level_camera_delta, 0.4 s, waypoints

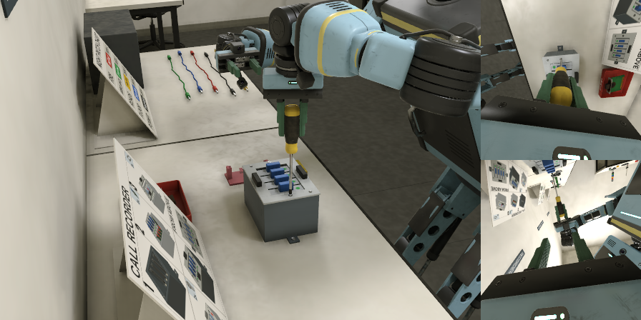R 3 426 1249, 26 0 -97, 97 0 26, 44. L 86 443 936, -1 100 0, -100 -1 6, 29. Base. Camera 702, -2 48 88, 100 4 0

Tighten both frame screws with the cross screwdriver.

R499501499500500500500 L500506500500513500471 B499500500
